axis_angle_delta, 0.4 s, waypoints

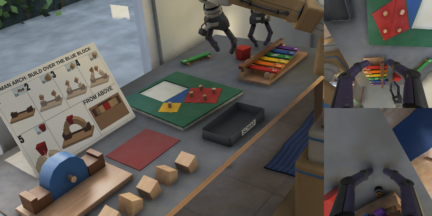R 497 -265 23, -1 -1 -100, -68 -73 1, 22, tips 0 -20 146, 0 19 146. L 400 209 183, -2 -29 -96, 100 -8 0, 41, tips 0 29 146, 0 -29 146. Base. Camera -377 1477 749, 58 -67 -46, -79 -60 -13

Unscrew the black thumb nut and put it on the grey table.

right position: 0.0 -0.1 -0.6; rotation: 0.38 -0.90 -0.22 0.7; gripper: 4.4; thumb: 0.0 -1.1 0.0; index: 0.0 1.1 0.0
left position: 0.1 -6.8 -0.8; rotation: -0.99 0.09 -0.04 1.1; gripper: 4.2; thumb: 0.0 0.0 -0.1; index: 0.0 0.0 0.0
base: 0.0 0.0 0.0
